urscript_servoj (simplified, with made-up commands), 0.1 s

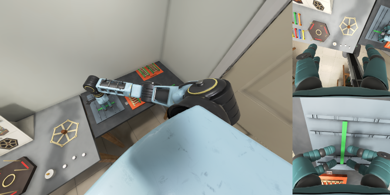R joints 43 11 -46 69 36 -96 46, 528 -104 832, -1 0 -100, 98 -18 -1, 22, tips 19 -19 109, 19 19 109, -19 19 109, -19 -19 109. L joints 97 40 -70 76 -90 115 -53, 533 251 1180, 0 0 -100, 0 -100 0, 112, tips 19 66 131, 19 -66 131, -19 -66 131, -19 66 131. Torso joints 745. Base. Head -47 57. Camera 103 -50 1432, 38 -40 -84, -73 -69 0
right: servoj([0.7532, 0.1958, -0.7973, 1.2026, 0.6338, -1.6714, 0.8040])
right: rq_move(204)
right: set_thumb([0.019, -0.019, 0.109])
right: set_index([0.019, 0.019, 0.109])
right: set_middle([-0.019, 0.019, 0.109])
right: set_ring([-0.019, -0.019, 0.109])
left: servoj([1.7009, 0.7019, -1.2235, 1.3332, -1.5744, 2.0118, -0.9228])
left: rq_move(0)
left: set_thumb([0.019, 0.066, 0.131])
left: set_index([0.019, -0.066, 0.131])
left: set_middle([-0.019, -0.066, 0.131])
left: set_ring([-0.019, 0.066, 0.131])
set_torso([0.745])
set_base([0.000, 0.000, 0.0000])
set_head([-0.8143, 0.9866])

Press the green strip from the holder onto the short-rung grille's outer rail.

right: servoj([0.7514, 0.1532, -0.8035, 1.1223, 0.6000, -1.6094, 0.8502])
right: set_index([0.019, 0.020, 0.109])
right: set_middle([-0.019, 0.020, 0.109])
left: servoj([1.7008, 0.7019, -1.2231, 1.3334, -1.5735, 2.0120, -0.9220])
set_base([0.000, 0.000, -0.0002])
set_head([-0.8126, 0.9866])
